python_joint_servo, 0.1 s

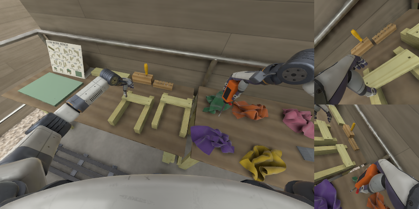R joints 48 84 -36 124 78 -68 25, 470 -340 330, 0 0 -100, 97 26 0, 37, tips 13 17 128, 21 71 129, 2 69 125, -10 42 58, -22 41 53. L joints 51 35 -51 81 47 -61 17, 673 202 142, 0 0 -100, -95 31 0, 78, tips 15 0 124, 21 -93 125, 4 -93 126, -12 -94 122, -28 -95 107. Torso joints 739. Base. Head 0 52. Camera 125 0 683, 62 0 -79, 0 -100 0
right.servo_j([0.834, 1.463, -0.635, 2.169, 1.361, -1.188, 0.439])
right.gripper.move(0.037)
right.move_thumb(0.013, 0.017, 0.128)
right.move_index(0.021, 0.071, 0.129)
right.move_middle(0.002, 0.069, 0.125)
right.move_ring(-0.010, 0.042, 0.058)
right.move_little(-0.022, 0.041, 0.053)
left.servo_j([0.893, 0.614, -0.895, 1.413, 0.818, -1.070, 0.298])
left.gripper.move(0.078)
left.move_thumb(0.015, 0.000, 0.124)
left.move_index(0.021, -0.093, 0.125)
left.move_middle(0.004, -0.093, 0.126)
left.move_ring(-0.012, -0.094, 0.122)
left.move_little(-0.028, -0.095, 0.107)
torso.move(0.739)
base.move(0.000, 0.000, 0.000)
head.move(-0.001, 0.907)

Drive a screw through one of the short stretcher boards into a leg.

right.servo_j([0.836, 1.463, -0.633, 2.170, 1.362, -1.191, 0.440])
right.gripper.move(0.022)
right.move_thumb(0.014, 0.038, 0.125)
right.move_index(0.021, 0.063, 0.128)
right.move_middle(0.004, 0.053, 0.118)
left.servo_j([0.866, 0.611, -0.926, 1.374, 0.809, -1.002, 0.295])
left.move_thumb(0.015, 0.000, 0.125)
left.move_index(0.021, -0.094, 0.125)
left.move_ring(-0.012, -0.093, 0.122)
head.move(-0.003, 0.907)
